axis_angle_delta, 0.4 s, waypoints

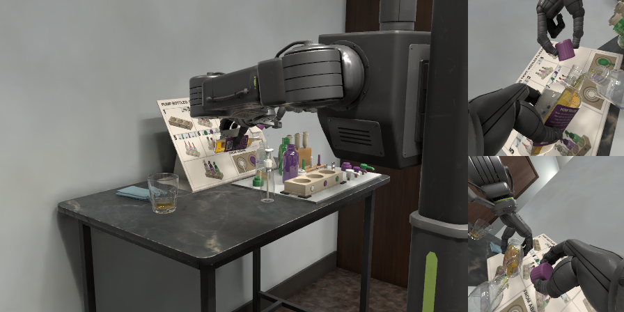R 666 -222 189, 32 56 -77, 38 66 64, 27, tips 13 21 104, 20 59 105, 6 61 106, -8 36 47, -18 35 43. L 666 -95 148, 51 8 -85, -82 34 -46, 38, tips 15 -11 105, 18 -63 106, 3 -61 106, -11 -59 102, -23 -56 92. Base. Camera -483 828 397, 76 -62 -20, -63 -78 -1

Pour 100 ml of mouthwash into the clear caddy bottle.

right position: 0.0 0.0 0.0; gripper: 1.1; thumb: 0.2 1.2 -0.3; index: -0.1 -0.6 -0.1; middle: -0.1 -0.8 -0.3; ring: 0.0 -0.1 0.0; little: 0.1 -0.1 0.1
left position: 0.0 0.0 0.1; rotation: 0.80 -0.58 -0.11 0.1; gripper: 2.3; thumb: 0.0 -2.9 -0.7; index: 0.0 1.4 -0.3; middle: 0.0 0.8 -0.2; ring: 0.1 0.2 0.0; little: 0.0 0.1 0.0
base: 0.0 0.0 0.0
